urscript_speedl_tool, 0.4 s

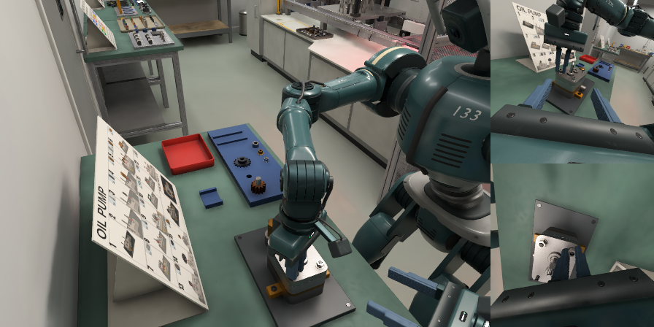R 83 525 404, 0 100 0, -64 0 -77, 12. L 222 494 333, -75 13 65, 66 1 75, 75. Base. Camera 631, -1 57 82, 100 2 0

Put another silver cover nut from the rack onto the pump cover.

speedl(in_tool([0.000, 0.000, 0.001, 0.00, 0.02, 0.86]), a=5) # right
rq_move(191) # right
speedl(in_tool([0.000, 0.000, 0.000, 0.00, 0.00, 0.00]), a=5) # left
rq_move(81) # left
set_base([0.000, 0.000, 0.000])
